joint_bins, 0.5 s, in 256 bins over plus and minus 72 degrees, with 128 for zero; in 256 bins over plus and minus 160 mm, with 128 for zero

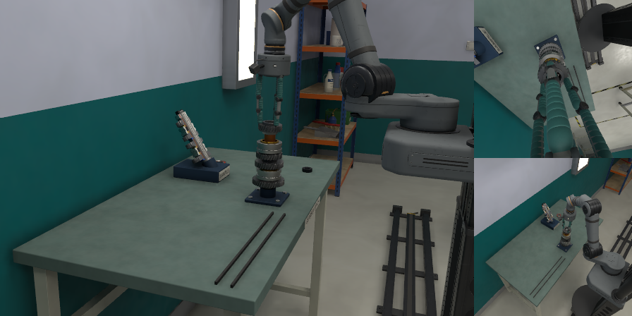R joints -14 43 18 107 -17 63 25, 510 -129 264, 2 -2 -100, -95 -32 -2, 49. Torso joints 804. Base. Camera 116 1285 516, 32 -91 -25, -94 -34 2

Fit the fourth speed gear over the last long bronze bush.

128 127 134 127 129 126 129 82 128 128 128 128
